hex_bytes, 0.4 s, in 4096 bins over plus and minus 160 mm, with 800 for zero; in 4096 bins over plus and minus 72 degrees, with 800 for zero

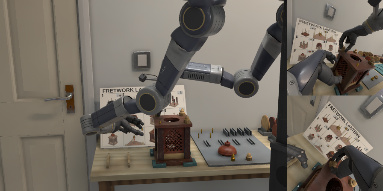R 49 392 1462, -1 100 0, -26 0 97, 18, tips 14 30 124, 23 64 125, 5 61 125, -10 42 57, -22 41 51. L -26 437 1368, 86 49 14, 3 22 -98, 51, tips 15 -14 125, 24 -80 126, 6 -80 126, -10 -40 66, -21 -39 59. Base. Camera 581, -1 21 98, 100 3 0

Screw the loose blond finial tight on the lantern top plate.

7FF80B7F58047FCBDCF758008008008008008007F68138067F58137ED8008008007FF8037FC80080080076F800800800800800800800800800800800800800800800800800800
